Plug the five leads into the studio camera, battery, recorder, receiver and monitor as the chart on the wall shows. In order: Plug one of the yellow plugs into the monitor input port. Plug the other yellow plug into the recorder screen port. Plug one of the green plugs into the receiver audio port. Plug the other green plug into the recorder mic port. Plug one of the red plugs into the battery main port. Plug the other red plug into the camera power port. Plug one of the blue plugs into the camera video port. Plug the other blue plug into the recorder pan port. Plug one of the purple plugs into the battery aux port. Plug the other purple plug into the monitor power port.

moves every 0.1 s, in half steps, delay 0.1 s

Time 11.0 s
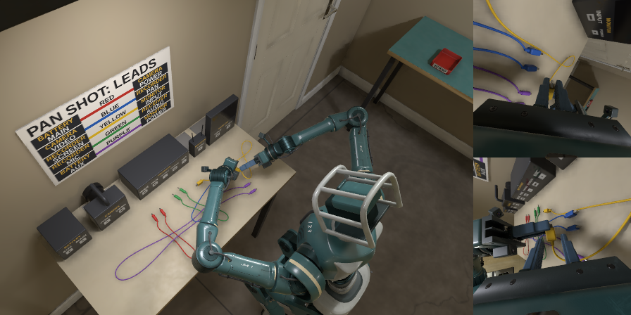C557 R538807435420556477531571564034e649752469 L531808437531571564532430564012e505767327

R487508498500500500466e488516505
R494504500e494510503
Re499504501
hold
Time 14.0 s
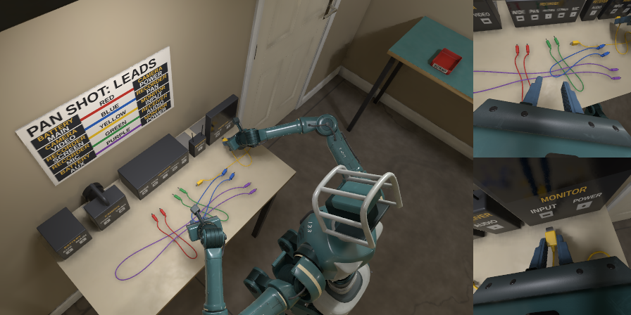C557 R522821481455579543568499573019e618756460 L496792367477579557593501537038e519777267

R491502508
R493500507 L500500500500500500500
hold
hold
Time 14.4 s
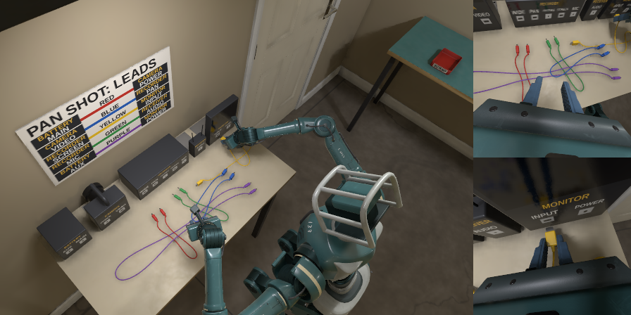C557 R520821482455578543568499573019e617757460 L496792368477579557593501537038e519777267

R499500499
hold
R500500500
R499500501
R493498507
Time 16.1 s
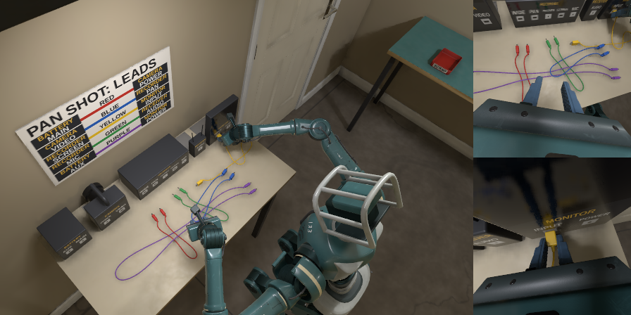C557 R516821486456579542568499573019e613760459 L496792367477579557593501537038e519777267

hold
R497500506 L499502501
R503500500
hold
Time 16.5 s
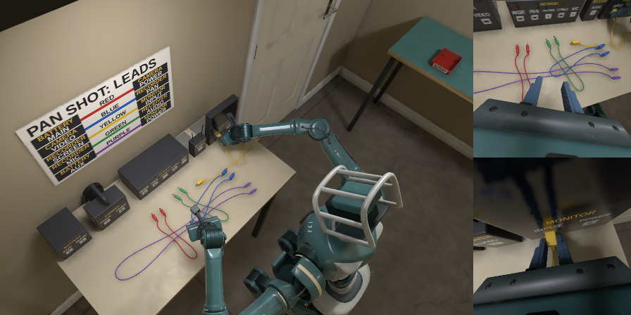C557 R516821486455579542568499573019e613761459 L496792367477579557593501537038e519777267

R503498500
hold
hold
R501498499500500500515
hold
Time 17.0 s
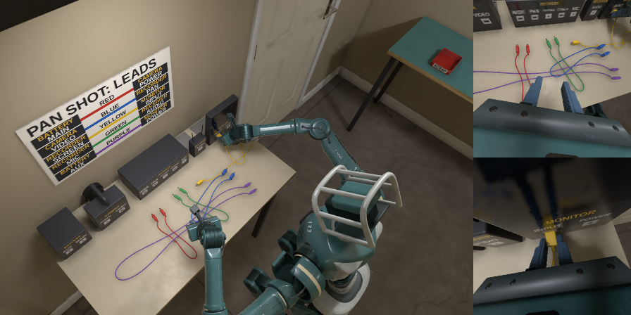C557 R516821486455578542568500573019e614760459 L496792368477579557593500537038e519777267

hold
hold
hold
hold
R507490493 L500504508497490500500
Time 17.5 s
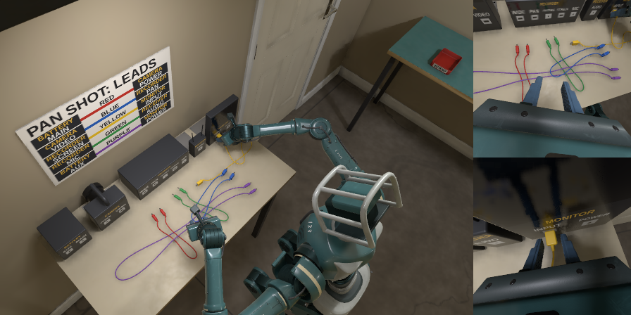C557 R516821486455578542568500573034e614760459 L496792368477579557593501537038e519777267

R516472482 L499510525492474497500
R534452469 L496516547486454491500
R556436454 L496522566482432486500
R581434456500494500504e583436511 L494528579481420482500e458416644
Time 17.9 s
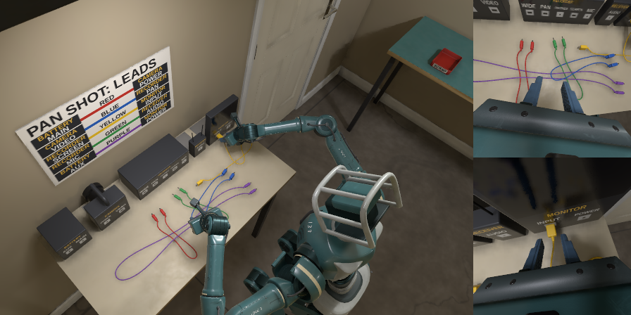C557 R521814481455578543568500573034e618755460 L495795375468584544581500559038e515771275

R603448474499486499500 L491528582483416478500e472424656
R616466491499482499500 L491528582487414477500e487444658
R620476501499480499500 L495530583490414474500
R621480506499478499500 L496532582494414473500
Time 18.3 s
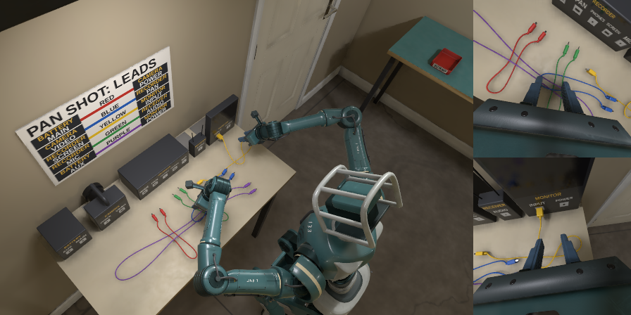C557 R543803476451578538561499580034e639745464 L494801392465593511531500595038e508756307

R621478508499476499500 L496532579500416473500
R621478508499476499500 L496536579504416475500
R621478508499476499500 L496540585508416473500
R620478510499478499500 L496542579511424476500
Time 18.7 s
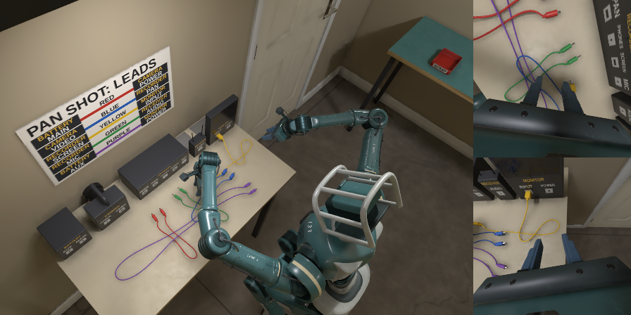C557 R569798478445578529546500589038e670751468 L493808410484599494470501595038e510757335

R621476511499478499500 L494542565511436482500
R606478509500480500500 L496534547510452488500
R583484505500482500500 L497524530509466492500
R551492502500488497500 L498514518506480497500
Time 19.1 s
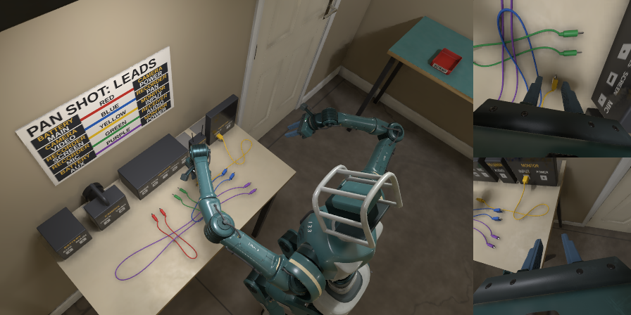C557 R592794480441578521532500595038e695768465 L492816423499600497432501574038e514764351

R524498503 L497508511504490499500
L498504507
hold
L500500500500500500500
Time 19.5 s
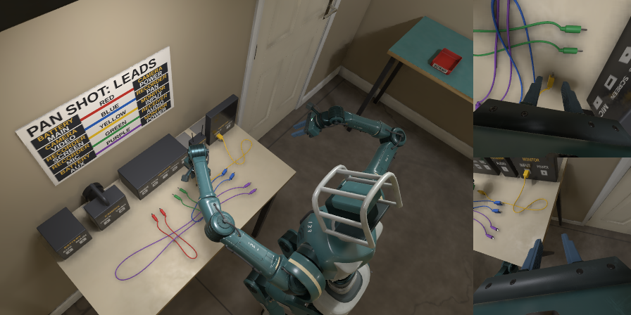C557 R597793480441579518529499596038e700773463 L492818425500600500427500569038e514766353

R500500500
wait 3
L500500497
hold
hold
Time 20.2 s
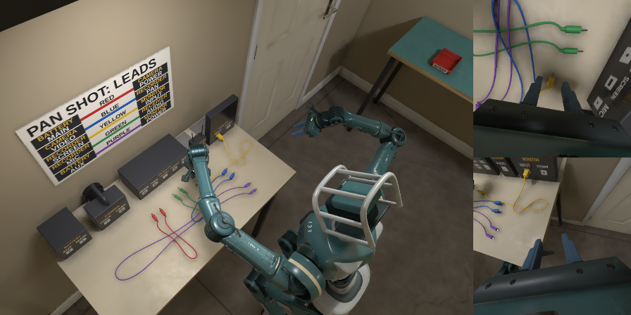C557 R597793480441579518529499596038e700773463 L492818425500600500427501569038e514766352

hold
L499518501500504500488
L500536503500506500500
L500546503500506500500
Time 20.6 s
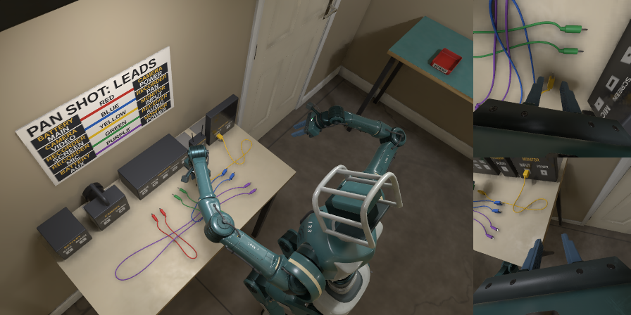C557 R597793480441579518529499596038e700773463 L492820425500600500429500570029e514767352

L499542501
L499530501
L500518500500500500474
L501508499
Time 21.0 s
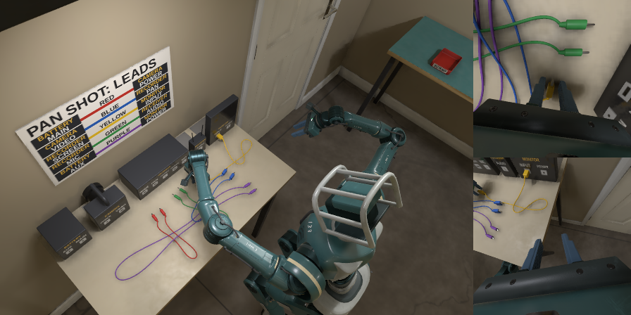C557 R597793480441579518529499596038e700773463 L492828425500600500430500571022e513771352

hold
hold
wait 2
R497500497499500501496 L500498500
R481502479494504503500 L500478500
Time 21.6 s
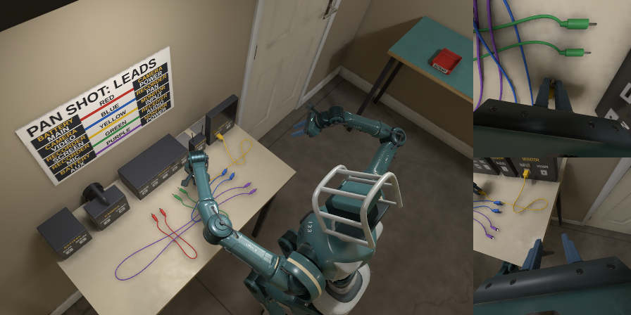C557 R597793480441579518529499596038e700773463 L492828425500600500430500571012e513771352

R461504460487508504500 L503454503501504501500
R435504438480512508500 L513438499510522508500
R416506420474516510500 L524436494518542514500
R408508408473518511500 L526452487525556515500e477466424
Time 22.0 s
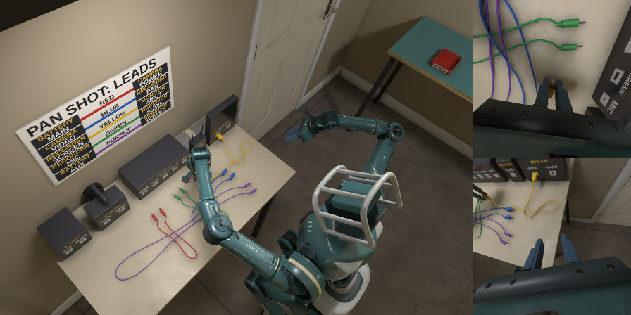C557 R586794470439578514535512593034e695768465 L494819425497600505438494578014e513767350

R405510405471518513500e419434512 L528474486528562515500
R405510405472518514500e411436506 L529488487529564511500
R407506407472518514500e404442501 L527488489531564507500
R405506408472518517500e398450495 L526490487532566503500
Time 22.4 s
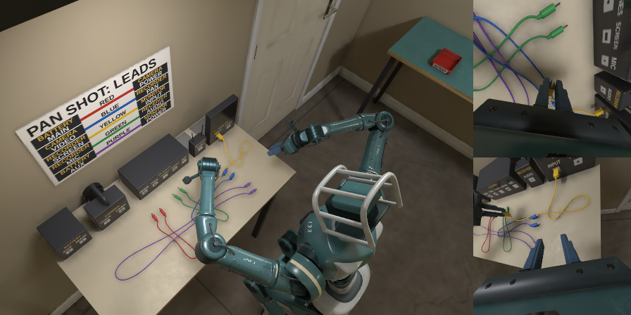C557 R566796450434574507546533583034e677754468 L500813422494596528480471594012e507763333

R404504409474518519500e391456491 L526490487534566499500
R404506406474518519500e386466485 L529490487534566496500
R406504409474516519500e383482482 L529488487533564492500
R408506408475516520500e381498479 L529488487532566487500
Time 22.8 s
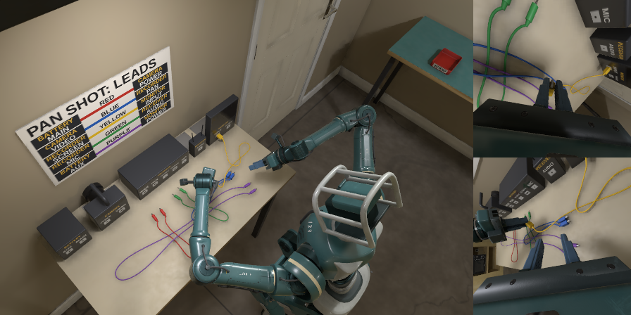C557 R546798430426567502550554568034e654744466 L506810419514586549524449583012e503770318

R408508408478516520500e377514475 L526488490529564484500
R416512428482514516500e392526477 L520492492523552487500
R428516457490510512500e417528481 L516494494516538488500
R448516482494506508500 L510496496507522493500
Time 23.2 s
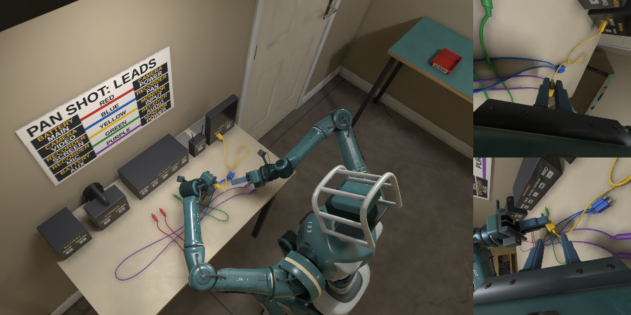C557 R528800413419558501550568553034e629746461 L511808416543573553547432556012e502779314

R465516494
R480510502
R490506504 L501500501500500500500
R494504503
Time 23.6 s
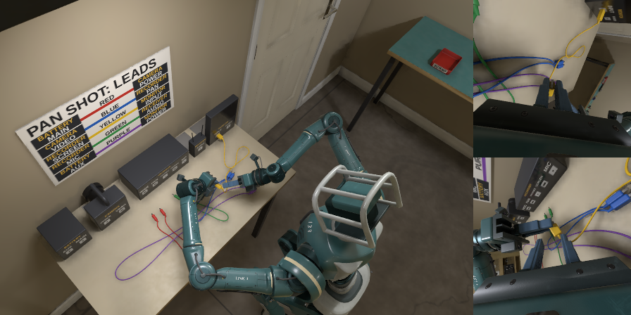C557 R521803412417556502549571551034e621751459 L512808416548571552549429551012e502781316

L500500500
hold
hold
R486508502
R472518502
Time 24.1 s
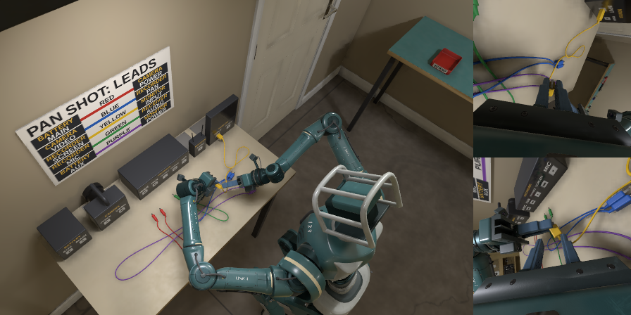C557 R521804412417556502549571552034e620751459 L512808416548571552549429551012e502781316

R466524501
R472520502e478512490
R479514500
R483510499500500500466
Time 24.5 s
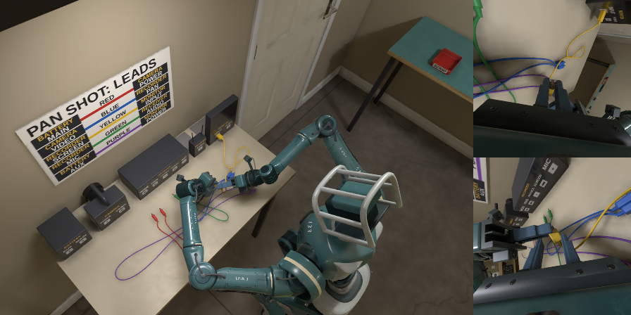C557 R515807412417556502549570551035e616754457 L511808416547572552549430552012e502781315

R487508501
hold
hold
hold
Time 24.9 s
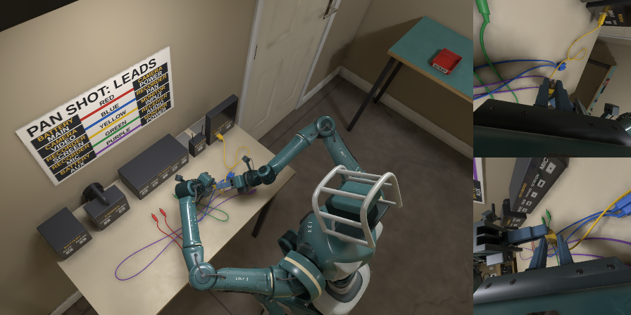C557 R514809413418557503550569551018e615754457 L509808415546572552550431552013e502781315

hold
R489504502500500503500
hold
L517494504500502494515
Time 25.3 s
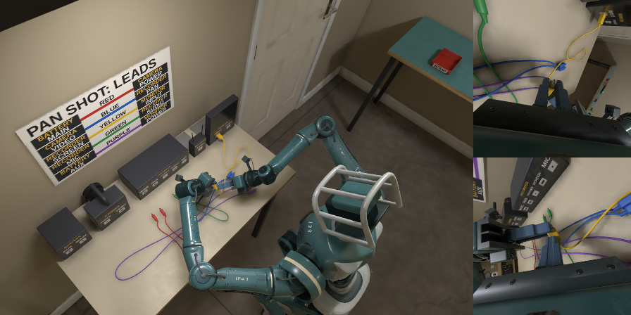C557 R514808412418557501549570552000e615754457 L510808416546572552550431552014e502781315

L515494502500502494512
hold
L504498499
L503496497
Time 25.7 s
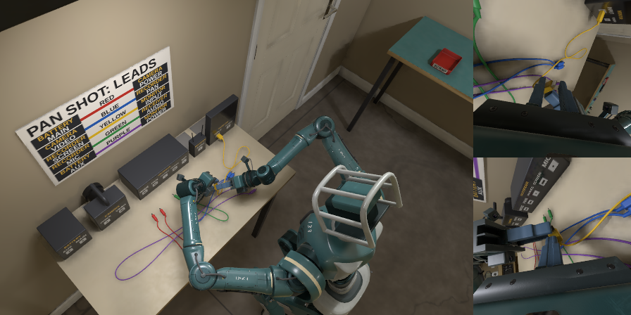C557 R513809412417556501549570552000e614755457 L511808416547571552549430551027e502781316

L492482488
L476464476499500499512
L459440461
R500500503501500499500 L449430449499500501500
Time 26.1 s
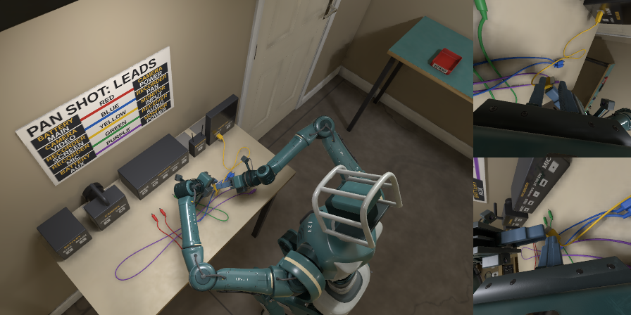C557 R513809412417556502549570552000e614755457 L509804414548571552549430552029e502780314

R503500521510500491500 L452430433498500510500
R505500547522500480500 L463444420495500524500
R508498580537500466500 L478470414492502542500
R509498605547500457500 L490494417493504558500
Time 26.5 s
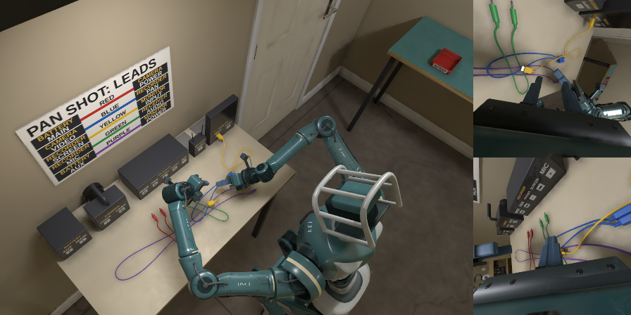C557 R513809417421561506553562557000e615751455 L499791400541576550555435553039e503774307

R510498612552500453500e489464464 L494508419497508565500
R513500610549500453500e479478465 L494510419503512568500
R513500588542500459500e479492474 L494510419508516568500
R511500566530500470500e482502484 L495506423510518564500
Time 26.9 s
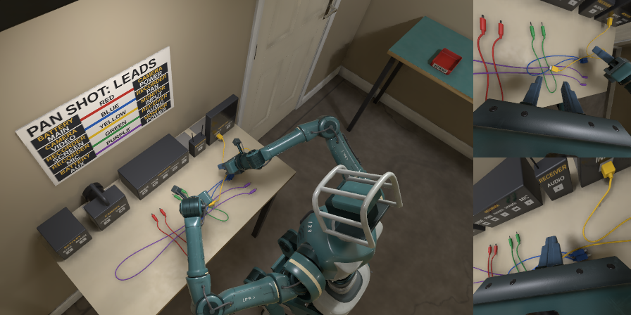C557 R516809440445577531567519572000e613743448 L497791382505587548580467550039e508773288

R505502536518500484500 L496506436510518553500
L499504455510516537500
R500500500 L501504477506510519500
hold
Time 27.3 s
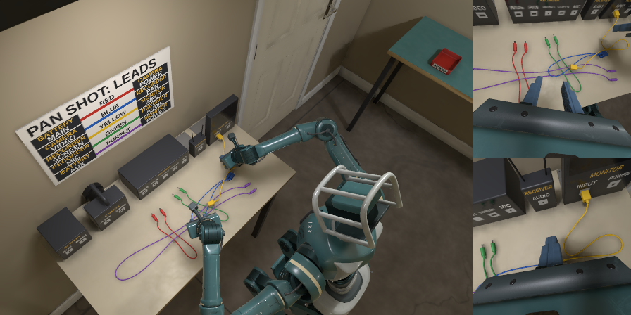C557 R517809449455579542568499573000e611743445 L496793369478580556592499538039e517779270

L500502500500500500500
hold
R500500500
hold
R504498496500492500538
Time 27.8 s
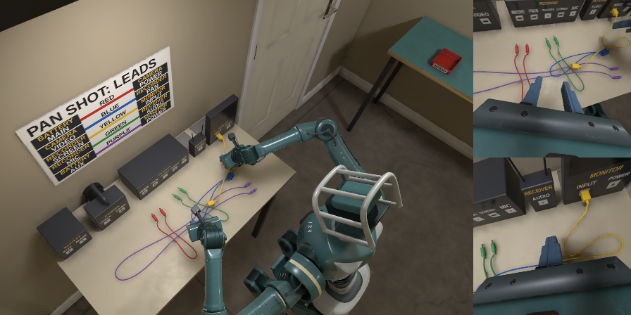C557 R517808449455579543568499573000e611743446 L497793368477579557593501537039e518780268

R515494487500474500500
R528490477500452500500
R540488466500432500500
R546486458500418500500
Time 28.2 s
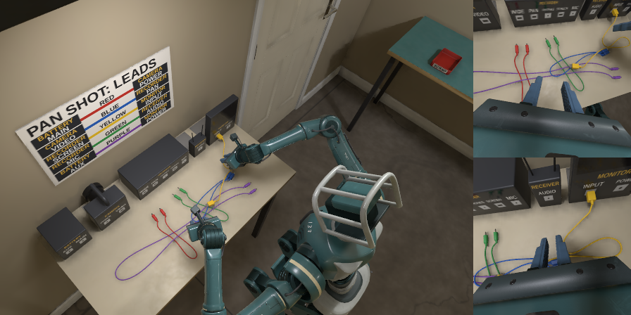C557 R520807447448579534554499584020e617742450 L496793368477579557593501537039e518780268

R550484454499416501500
R552484456497414500500
R553484457499414499500
R547486463500422500500
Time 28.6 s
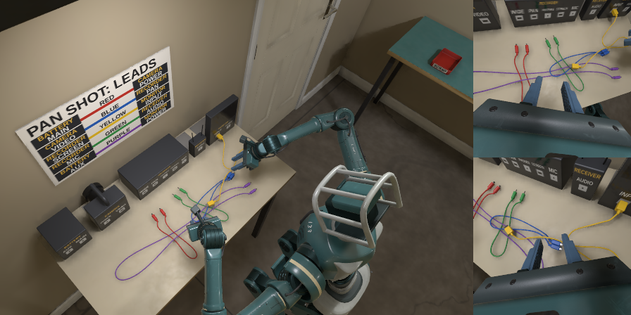C557 R530804437438579498496499600038e634749464 L497793368477579557593501537039e518780268

R535488470500440500500e519540524
R522492480499462499500e508522512
R509496489499482499500
hold
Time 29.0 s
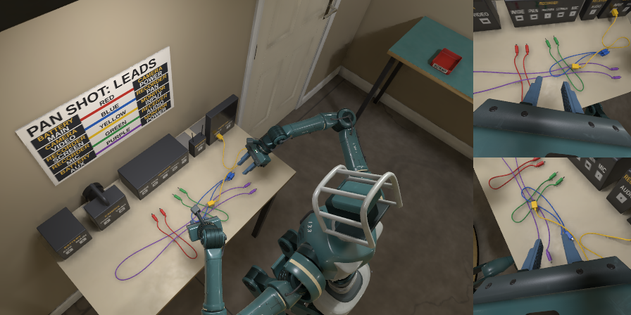C557 R538801431445579472453499589038e639758470 L497793368477579557593501537039e518780268

hold
hold
B500503500
B500509500
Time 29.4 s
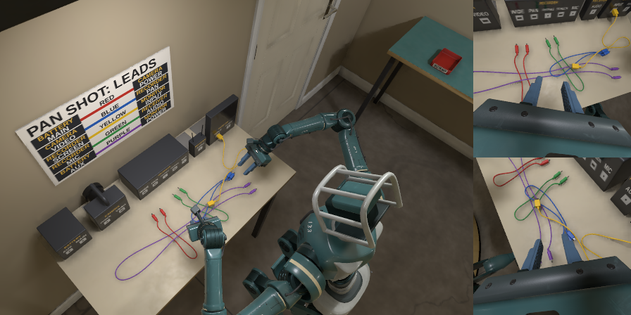C557 R538801431446579470451499587038e639758470 L497793368477579557593501537039e518780268

B501515500
B502521500
B502526500
B502530500
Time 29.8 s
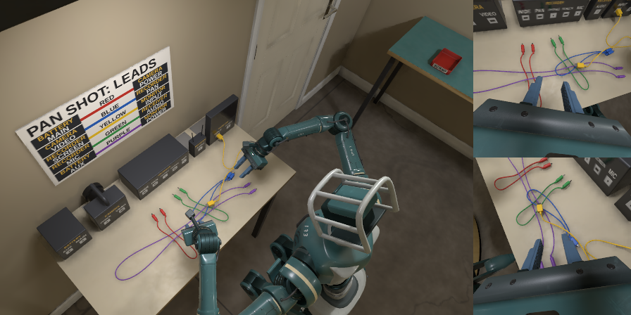C557 R533801426446579470451500587038e635758466 L491793363477579557593501537039e514780264

L499500499 B503533500
B503535500
B503536500
B503535500
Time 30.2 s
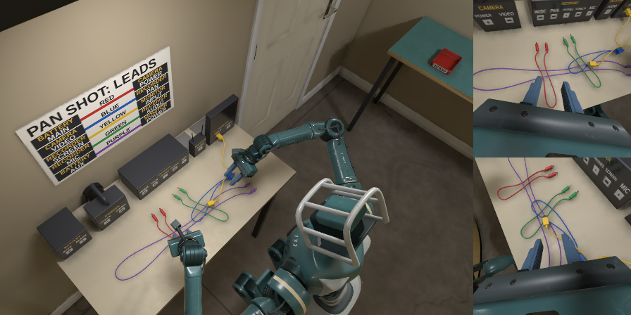C557 R521801415446579470451500587038e622758454 L479793352477579557593501537039e501780252

B503534499
B502532499
B502529500
B502524500
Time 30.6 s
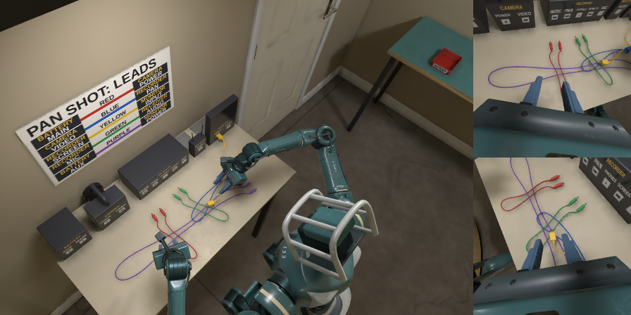C557 R512801406446579470452500588038e614758447 L470793343477579557593501537039e493780245

B502519500
B501513500
B500507500
hold
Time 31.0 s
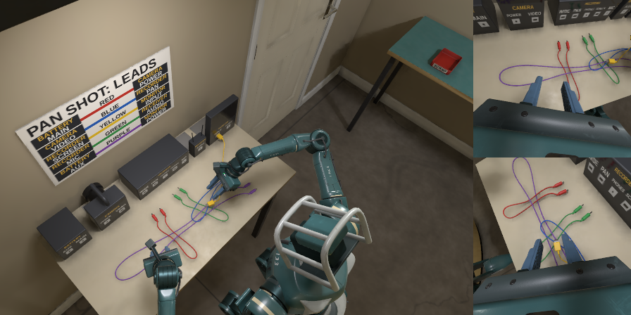C557 R506801401446579471452500587038e608758441 L465793338477579557593501537039e486780239

hold
hold
hold
hold
R501524501
